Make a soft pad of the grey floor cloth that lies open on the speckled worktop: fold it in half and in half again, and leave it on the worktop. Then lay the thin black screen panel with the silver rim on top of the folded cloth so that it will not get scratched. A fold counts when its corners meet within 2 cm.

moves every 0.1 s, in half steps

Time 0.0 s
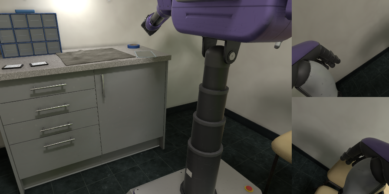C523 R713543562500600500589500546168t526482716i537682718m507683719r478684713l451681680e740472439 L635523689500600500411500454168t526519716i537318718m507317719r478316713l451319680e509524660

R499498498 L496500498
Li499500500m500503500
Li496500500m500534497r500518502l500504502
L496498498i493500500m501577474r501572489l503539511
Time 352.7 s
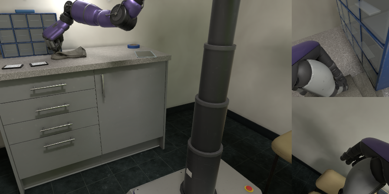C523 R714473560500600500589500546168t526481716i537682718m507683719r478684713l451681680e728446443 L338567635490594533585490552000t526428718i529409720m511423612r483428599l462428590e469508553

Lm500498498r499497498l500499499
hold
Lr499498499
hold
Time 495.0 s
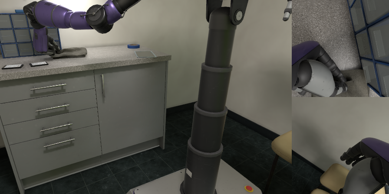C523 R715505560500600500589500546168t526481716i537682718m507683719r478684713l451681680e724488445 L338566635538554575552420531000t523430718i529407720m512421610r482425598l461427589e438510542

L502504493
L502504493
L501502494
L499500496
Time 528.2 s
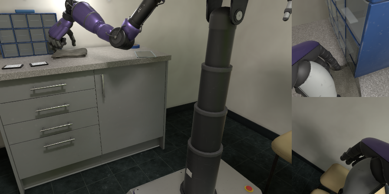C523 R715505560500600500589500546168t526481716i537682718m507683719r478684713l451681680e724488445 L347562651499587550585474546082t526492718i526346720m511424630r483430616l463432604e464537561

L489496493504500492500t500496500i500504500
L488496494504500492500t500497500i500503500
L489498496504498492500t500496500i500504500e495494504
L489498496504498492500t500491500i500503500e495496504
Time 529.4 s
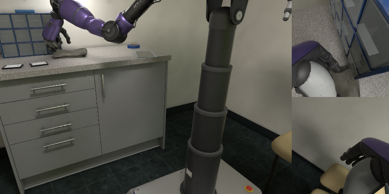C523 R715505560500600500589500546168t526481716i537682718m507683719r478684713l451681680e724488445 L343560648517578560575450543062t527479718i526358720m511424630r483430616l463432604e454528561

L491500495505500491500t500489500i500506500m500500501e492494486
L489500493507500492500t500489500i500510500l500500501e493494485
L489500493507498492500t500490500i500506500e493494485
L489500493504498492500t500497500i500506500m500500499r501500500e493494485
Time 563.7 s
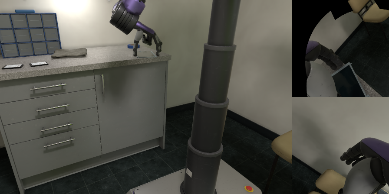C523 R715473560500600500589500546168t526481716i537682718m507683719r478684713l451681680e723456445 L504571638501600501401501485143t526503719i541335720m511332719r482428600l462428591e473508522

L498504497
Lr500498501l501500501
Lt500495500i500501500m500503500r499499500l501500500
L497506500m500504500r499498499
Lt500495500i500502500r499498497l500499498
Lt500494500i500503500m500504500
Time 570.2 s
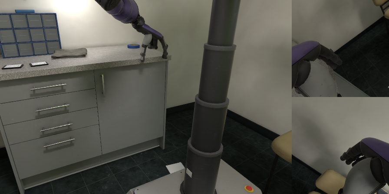C523 R715473560500600500589500546168t526481716i537682718m507683719r478684713l451681680e723456445 L517575618502600500411502454154t526508718i541328720m511328720r483430615l463432604e457481493

L517504482500504500500t500498500i500502500m500502500e478488520
L537508463501508502500i500501500m500501499e451460525
L551510448501512502500t500494501i500502501m500503500r500499496l500499496e440446531
L559512439502514499500t500499500i500501500m500501500r500499500l501500500e437444543
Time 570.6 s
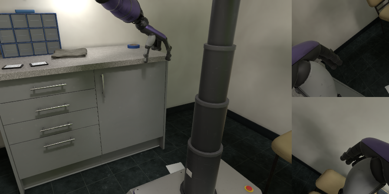C523 R715473560500600500589500546168t526481716i537682718m507683719r478684713l451681680e723456445 L525577612500600499409500458150t526505718i541329720m511330719r483430615l463432603e448471495

L564514435503514498500t500501500r500500501l500500501e457464536
L562518437502514496500m500499500e481492528
L560528443501510494500l500500501e493512531
L558542450501508494500e508532524
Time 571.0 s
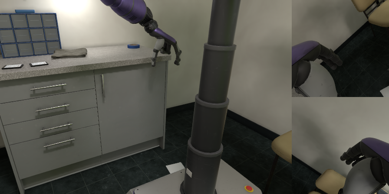C523 R715473560500600500589500546168t526481716i537682718m507683719r478684713l451681680e723456445 L539581599499600501406499466150t526506718i541330720m511330719r483430616l462432604e441464499

L551558458e525552516
L546566464499502496500e516548531
L543570467e519552531
L541570471e538562513
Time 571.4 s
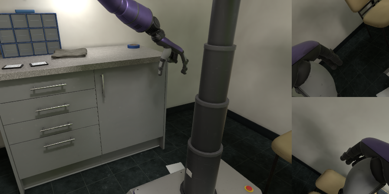C523 R715473560500600500589500546168t526481716i537682718m507683719r478684713l451681680e723456445 L550596591499600500405499468150t526506718i541330720m511330719r483430616l463432604e444471501

L539572472e545564509
L536574475e527552532
L527580479e519548544
L516584485e508544562
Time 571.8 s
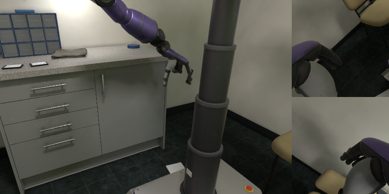C523 R715473560500600500589500546168t526481716i537682718m507683719r478684713l451681680e723456445 L557613586499600500405499468150t526506718i541330720m511330719r483430616l463432604e449480506

L515584486e497538581
L511580489e501538580
L510568490e510536565
L507550492e517532542
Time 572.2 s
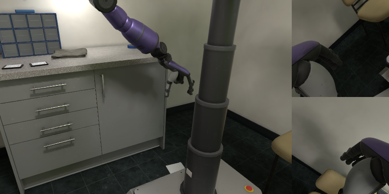C523 R715473560500600500589500546168t526481716i537682718m507683719r478684713l451681680e723456445 L561631583500600500405500468150t526506718i541330720m511330719r483430616l463432604e447485521

L502524496e519526518
L499506498e515520503
Le514516499
hold
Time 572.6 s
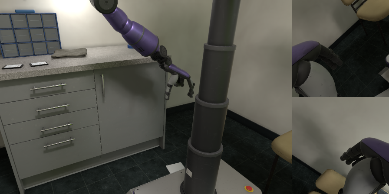C523 R715473560500600500589500546168t526481716i537682718m507683719r478684713l451681680e723456445 L561634583500600500405500468150t526506718i541330720m511330719r483430616l463432604e447486524

hold
Lt500501500i498498500m499511499
Lt500505500i494494500m497548486
Lt500508499i490492499m498583450
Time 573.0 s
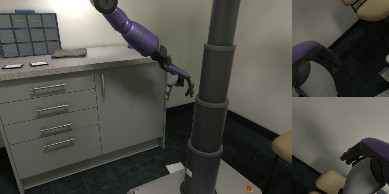C523 R715473560500600500589500546168t526481716i537682718m507683719r478684713l451681680e723456445 L561634583500600500405500468139t526510718i537325720m509365711r483430616l463432604e447486524

Lt500510498i489492498m501575422
Li492495498m503540437
Li496498499m502510469
Lt500502500i498499500m500503488
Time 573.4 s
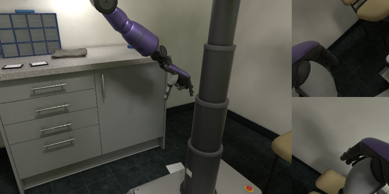C523 R715473560500600500589500546168t526481716i537682718m507683719r478684713l451681680e723456445 L561634583500600500405501468121t526518716i527319717m511424637r483430616l463432604e447486524

Lm500500492
Li499499500
hold
R497502500 L499506498
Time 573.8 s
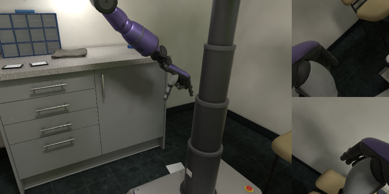C523 R715473560500600500589500546168t526481716i537682718m507683719r478684713l451681680e723456445 L561635583500600500405501468122t526519716i526319718m511424630r483430616l463432604e447486524

R497510500e502512496 L499512498i500499500e512526509
R496518498e502522496 L497518500e505532514
R496522498e502528496 L497524500e507540512
R497526500e503530498 L499528498e507544512
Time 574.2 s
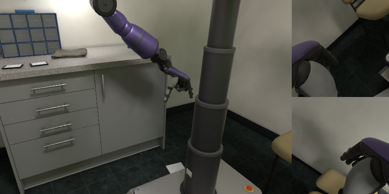C523 R715478560500600500589500546168t526481716i537682718m507683719r478684713l451681680e723460445 L561639583500600500405500468122t526519716i526318717m511424630r483430616l463432604e446490527

R497532500e503536498 L499534498e509550511
R496540498e502542496 L497540500e510554510
R496546498e501546494 L498546501e511556514
R496550498e501548492 L498552501e513558517
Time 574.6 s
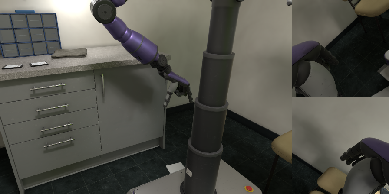C523 R714488560500600500589500546168t526481716i537682718m507683719r478684713l451681680e723469445 L561649583500600501405501468122t526519716i526318717m511424630r483430616l463432604e445498530

R497544500e502544493 L499546498e513556510
R497540500e502540496 L498540497e511554507
R498536497e503540498 L497538500e510552503
R498540497e502542496 L497542500e512556506
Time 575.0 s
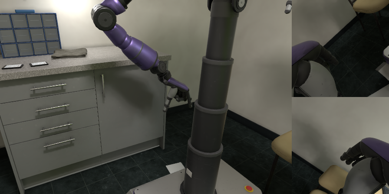C523 R715497560500600500589500546168t526481716i537682718m507683719r478684713l451681680e723478445 L561659583500600500405501468122t526519716i526318717m511424630r483430616l463432604e445507532

R497538500e502540496 L500540500e511554504
R497538500e503540498 L500538500e511554504
R496538498e503542498 L497540500e511554504
R496542498e502544496 L496544498e511554504
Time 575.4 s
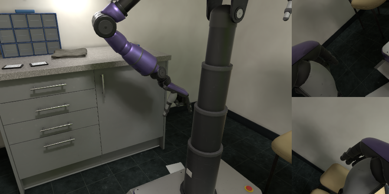C523 R715506560500600500589500546168t526481716i537682718m507683719r478684713l451681680e723487445 L561668583500600500405500468122t526519716i526318717m511424630r483430616l463432604e445516534

R497540500e502542496 L499540498e511552504
R497536500e503538498 L500538500e511552501
R497536500e505538496 L499536498e511552501
R496540498e504540495 L499540498e511552504
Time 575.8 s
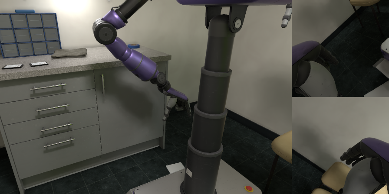C523 R715515560500600500589500546168t526481716i537682718m507683719r478684713l451681680e724496445 L561677583500600500405501468122t526519716i526318717m511424630r483430616l463432604e444524535

R496540498e504542495 L497542500e511552504
R499538498e505540496 L497540500e510552503
R499536498e505540496 L499538498e510552503
R496540498e505542496 L499540498e511552504
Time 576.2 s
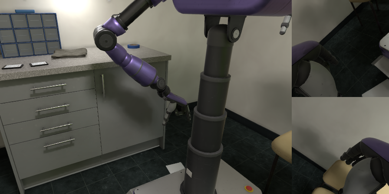C523 R715524560500600500589500546168t526481716i537682718m507683719r478684713l451681680e724504445 L561686583501600500405501468122t526519716i526318717m511424630r483430616l463432604e444533536

R496540498e505542496 L500540500e511552504
R497538500e505540496 L498540501e510552503
R497538500e505540496 L498540501e511552504
R497538500e505540496 L499540498e509550505
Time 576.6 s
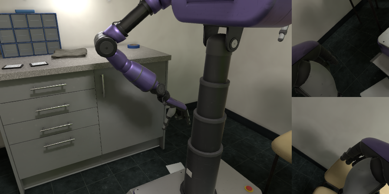C523 R714534560500600500589500546168t526481716i537682718m507683719r478684713l451681680e725513445 L561695583500600500405501468122t526519716i526318717m511424630r483430616l463432604e444542537

R497538500e505540496 L499538498e510550503
R499540498e506540495 L497540500e510550503
R498542497e506542495 L498542501e511552507
R496538498e508540497 L500540500e509550505
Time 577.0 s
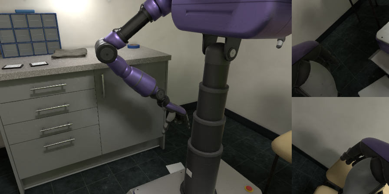C523 R714543560500600500589500546168t526481716i537682718m507683719r478684713l451681680e726522445 L561704583501600500405501468122t526519716i526318717m511424630r483430616l463432604e444550538

R497536500e506538498 L499538498e510550503
R499538498e506538498 L499540498e510548503
R499538498e508538497 L499540498e509548505
R497540500e508540497 L497540500e509548505
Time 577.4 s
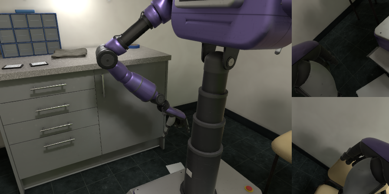C523 R715551560500600500589500546168t526481716i537682718m507683719r478684713l451681680e728530445 L561712583501600500405501468122t526519716i526318717m511424630r483430616l463432604e445559539

R497542500e508540497 L497542500e509548505
R496540498e508540497 L499542498e509548508
R499536498e508538497 L499538498e508546507
R499536498e509536495 L500538500e509546505
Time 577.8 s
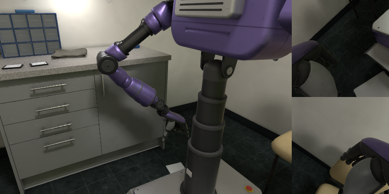C523 R714560560500600500589500546168t526481716i537682718m507683719r478684713l451681680e729538445 L561721583500600500405501468122t526519716i526318717m511424630r483430616l463432604e445567540

R499536498e509536495 L500536500e509546505
R497538500e509538498 L500538500e508546507
R497536500e510536500 L500536500e508546507
R499528498e510534500 L500532500e505542506
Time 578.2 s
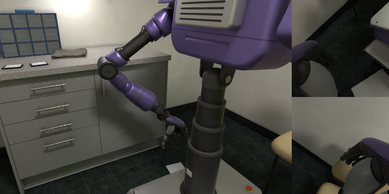C523 R715569560500600500589500546168t526481716i537682718m507683719r478684713l451681680e731545446 L561731583500600500405500468122t526519716i526318717m511424630r483430616l463432604e445575542

R499522498e510528500 L500526500e505536506
R496516498e506522498 L500518500e506530505
R497510500e505514496 L501512502e506522505
L501506502
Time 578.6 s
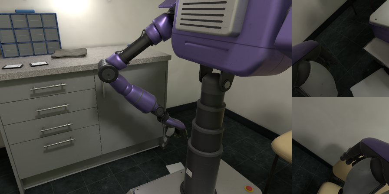C523 R715573560500600500589500546168t526481716i537682718m507683719r478684713l451681680e733549446 L561734583501600500405501468122t526519716i526318717m511424630r483430616l463432604e445580543

hold
hold
hold
hold
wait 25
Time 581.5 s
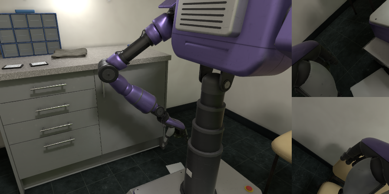C523 R715573560500600500589500546168t526481716i537682718m507683719r478684713l451681680e733549446 L561735583501600500405501468122t526519716i526318717m511424630r483430616l463432604e445580543

L499504488500498500500t500488501i500514502
L497508480500496500500t500483501i500519502
L496512475502494499500t500485501i500516501
L496510475502494499500t500487500i500512500
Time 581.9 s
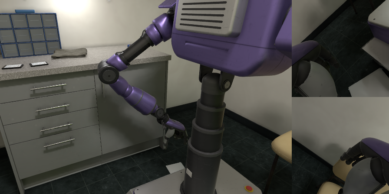C523 R715573560500600500589500546168t526481716i537682718m507683719r478684713l451681680e733549446 L561736580501600500406501466097t526503717i526336719m511424630r483430616l463432604e446581537

L495510474500494500500t500486500i500512500
L496510475500494500500t500487500i500513500
L496512475500494500500t500487500i500512500
L497510477t500489500i500512500
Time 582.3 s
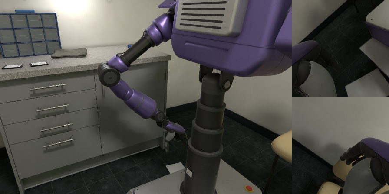C523 R715573560500600500589500546168t526481716i537682718m507683719r478684713l451681680e733549446 L560738575501600500407501462076t526489718i526350719m511424630r483430616l463432604e448582528

L499506486501498502500t500489500i500512500
Lt500490500i500512500
L500500500500500500500t500490500i500512495
Lt500491500i500512488
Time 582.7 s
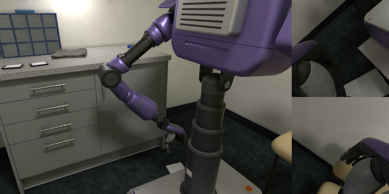C523 R715573560500600500589500546168t526481716i537682718m507683719r478684713l451681680e733549446 L560739572501600501408501461051t526473718i526368718m511424630r483430616l463432604e449582525

Lt500491494i502512480
Lt500491488i502507487
Lt501492487i502504492
Lt500498495
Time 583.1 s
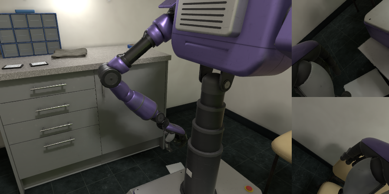C523 R715573560500600500589500546168t526481716i537682718m507683719r478684713l451681680e733549446 L560739572501600501408501461034t527462709i528380700m511424630r483430616l463432604e449582525

Lt500497497
Lt501495491
hold
Lt501497496
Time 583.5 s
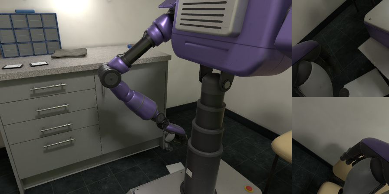C523 R715573560500600500589500546168t526481716i537682718m507683719r478684713l451681680e733549446 L560740572501600500408501461026t528455697i529381698m511424630r483430616l463432604e449582525

Lt500502502
R497506500 L497506500t500500501
R497518500e504520495 L496516498t500498501i500502499m500500498r500499498l501500498e505522504
R499530498e508534497 L496528498t501499499i500500499m500500499r499500500l501500500e504534505
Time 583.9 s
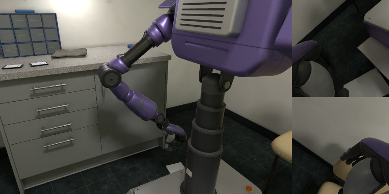C523 R714575560500600500589500546168t526481716i537682718m507683719r478684713l451681680e733551446 L560741572501600501408501461027t528456698i529382698m511424630r483430615l463432604e449583526

R499542498e510542497 L496540498t501499497m500500501e505542506
R499546498e511542494 L499546498500500500500m500500501r500500501l500500501e509548511
R496550498e511544494 L499552498e510550510
R497548500e511544494 L497548500e511548507
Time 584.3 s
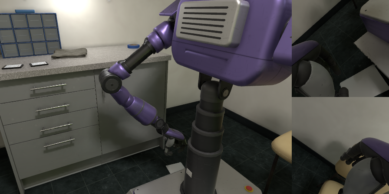C523 R715586560500600500589500546168t526481716i537682718m507683719r478684713l451681680e735560446 L559752572500600500408500461026t529455695i529381697m511424630r483430616l463432604e450592527

R497542500e510540497 L497542500e508544507
R497538500500500503500e512536499 L500538500e508542507
R497538500e513538497 L499540498e508544504
R499540498e512540499 L497542500e508544504
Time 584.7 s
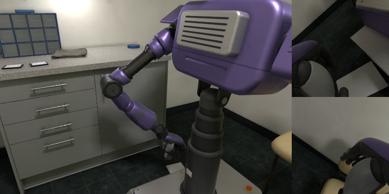C523 R714596560499600500589500546168t526481716i537682718m507683719r478684713l451681680e737567447 L559761572500600500408500461026t529455695i529381697m511424630r483430616l463432604e451600529

R499540498e513538497 L497540500e508544504
R499538498e513536497 L500540500e509542505
R499538498e512536499 L500538500e509542505
R497536500e513536500 L500538500e508540504
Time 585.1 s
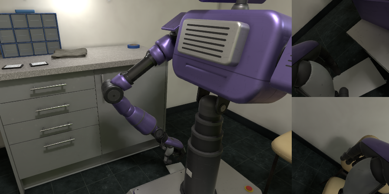C523 R715605560499600500589500546168t526481716i537682718m507683719r478684713l451681680e740575447 L558770572500600500408500461026t529455695i529381697m511424630r483430616l463432604e452608529

R497540500e514536499 L500540500e509542505
R499538498e514536499 L501540502e509542505
R499536498e514536499 L501540502e509542505
R497534500e516534501 L503538500e508540507
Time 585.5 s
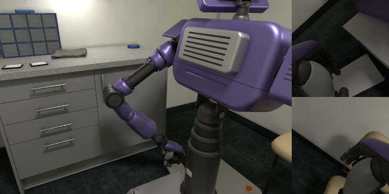C523 R714614560499600500589500546168t526481716i537682718m507683719r478684713l451681680e743582448 L559780572500600500408500461026t529455695i529381697m511424630r483430616l463432604e453617531

R498528501e515530503 L503532500e505536504
R500516500499500498500e512522503 L504520502e504528502
R499502498 L504508502e504516505
R497494500
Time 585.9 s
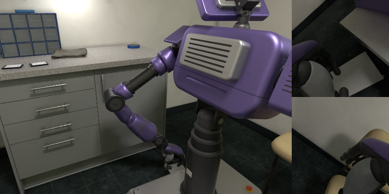C523 R715618560500600500589500546168t526481716i537682718m507683719r478684713l451681680e745585450 L560784572500600500408500461026t529455695i529381697m511424630r483430616l463432604e453622531

hold
hold
hold
L497516500502504496500
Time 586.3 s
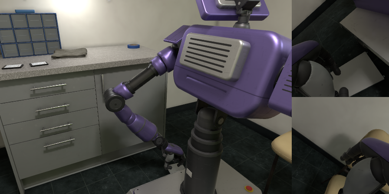C523 R714618560500600500589500546168t526481716i537682718m507683719r478684713l451681680e745585450 L560784572500600500408501461026t529455695i529381697m511424630r483430616l463432604e453622531

L496532501501506494500
L494538499501506494500
L496536501502508496500
L496536501502508496500
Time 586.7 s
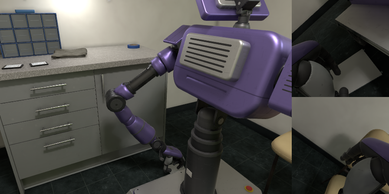C523 R714618560500600500589500546168t526481716i537682718m507683719r478684713l451681680e745585450 L559791573504600502407505465026t529455695i529381697m511424630r483430616l463432604e454626539

L496536501499506496500
L498532501500504497500
L497526500
L500514500
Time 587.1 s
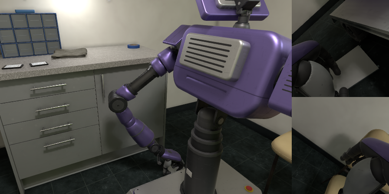C523 R714618560500600500589500546168t526481716i537682718m507683719r478684713l451681680e745585450 L559799573508600503405508469026t529455695i529381697m511424630r483430616l463432604e457630544

L500504500
hold
L499500498500502500500
hold
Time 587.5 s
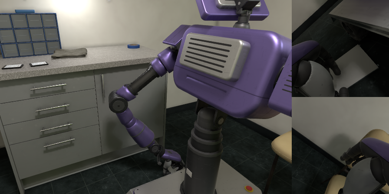C523 R714618560500600500589500546168t526481716i537682718m507683719r478684713l451681680e745585450 L559800573507600503405507469026t529455695i529381697m511424630r483430616l463432604e457630545

hold
hold
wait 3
L500502500
hold
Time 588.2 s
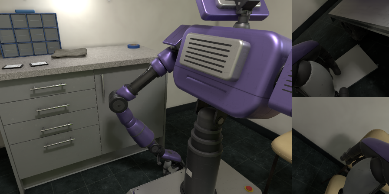C523 R714618560500600500589500546168t526481716i537682718m507683719r478684713l451681680e745585450 L559800573507600503405508470026t529455695i529381697m511424630r483430616l463432604e457631545

L500502500
L500502500
L500504500
hold
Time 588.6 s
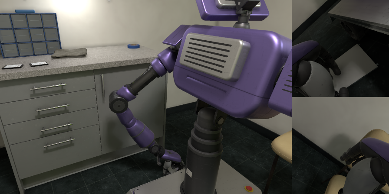C523 R714618560500600500589500546168t526481716i537682718m507683719r478684713l451681680e745585450 L559801573507600503405508470026t529455695i529381697m511424630r483430616l463432604e458631545

L500502500
L500502500
L500502500
L500502500
